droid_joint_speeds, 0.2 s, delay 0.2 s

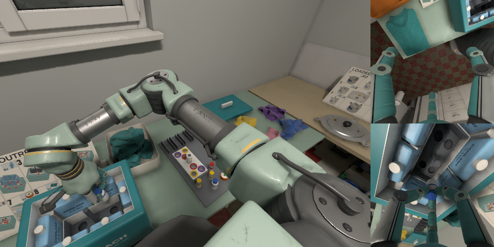R joints 93 7 -103 97 -122 98 -115, 457 25 222, 6 -8 -100, 99 -8 7, 15, tips 0 -16 146, 13 7 145, -14 8 146. L joints -14 133 16 85 -85 112 -119, 412 465 541, 0 0 -100, 0 -100 0, 142, tips 0 82 147, 71 -41 147, -71 -41 147. Torso joints 486. Base. Head -38 41. Camera 93 -49 729, 59 -46 -66, -62 -79 0

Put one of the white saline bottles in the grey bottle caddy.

[-0.22, -0.03, -0.13, -0.14, -0.13, -0.19, 0.05, 1.00, 0.000, 0.000, 0.000, 0.000, 0.000, 0.000, 0.000, 0.000, 0.000, 0.00, 0.00, 0.00, 0.00, 0.00, 0.00, 0.01, 0.00, 0.000, 0.000, 0.000, 0.000, 0.000, 0.000, 0.000, 0.000, 0.000, 0.000, 0.000, 0.000, 0.00, 0.00, 0.00]
